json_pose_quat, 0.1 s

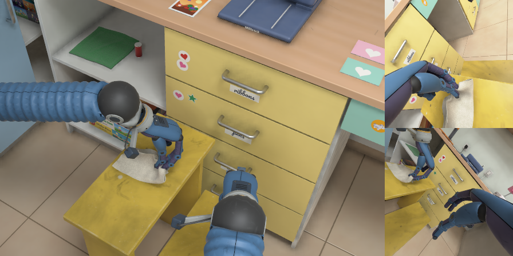R 677 87 638, 9 19 -98, 42 88 21, 65, tips 15 1 143, 24 81 142, 6 81 142, -9 31 71. L 578 300 553, -7 -1 -100, -99 -8 7, 0, tips 14 -31 144, 24 -44 142, 6 -44 143, -10 -36 58. Camera 457 -385 1448, 18 65 -74, 97 -24 3
{"right": {"position": [0.677, 0.087, 0.638], "rotation": [0.022, 0.218, 0.970, 0.103], "gripper": 0.065, "thumb": [0.015, 0.001, 0.143], "index": [0.024, 0.081, 0.142], "middle": [0.006, 0.081, 0.142], "ring": [-0.009, 0.031, 0.071]}, "left": {"position": [0.578, 0.300, 0.553], "rotation": [0.028, 0.736, -0.676, -0.023], "gripper": 0.000, "thumb": [0.014, -0.031, 0.144], "index": [0.024, -0.044, 0.142], "middle": [0.006, -0.044, 0.143], "ring": [-0.010, -0.036, 0.058]}}

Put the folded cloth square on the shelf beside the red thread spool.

{"left": {"position": [0.577, 0.301, 0.556], "rotation": [0.028, 0.736, -0.676, -0.024], "thumb": [0.016, -0.051, 0.142], "index": [0.021, -0.036, 0.138], "middle": [0.006, -0.035, 0.137], "ring": [-0.009, -0.036, 0.058]}}
